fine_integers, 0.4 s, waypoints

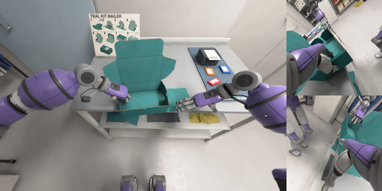R 388 -273 861, -1 -12 -99, 7 99 -12, 96, tips 17 -31 114, 27 144 97, 5 154 101, -17 145 97. L 432 112 867, 7 6 -100, -8 100 5, 3, tips 16 -37 124, 22 -55 124, 3 -54 122, -10 -43 55. Base. Head 0 54. Camera 150 0 1327, 58 0 -81, 0 -100 0
38785,-27290,86124,-1052,-31304,1882,9600,1728,-3112,11401,2668,14381,9677,480,15351,10146,-1749,14511,9724,43228,11151,86746,-1169,30683,847,274,1580,-3686,12375,2220,-5489,12367,285,-5430,12241,-1047,-4332,5546,0,0,0,6,9507

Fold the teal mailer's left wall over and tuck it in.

40909,-27305,86108,-1050,-31281,1926,9600,1681,-3081,11432,2634,14367,9705,488,15349,10150,-1751,14482,9754,43250,11204,86751,-1164,30684,858,0,1930,-7194,10471,2087,-4166,11822,467,-4289,11594,-1046,-4328,5553,-9,-7,-1,29,9501
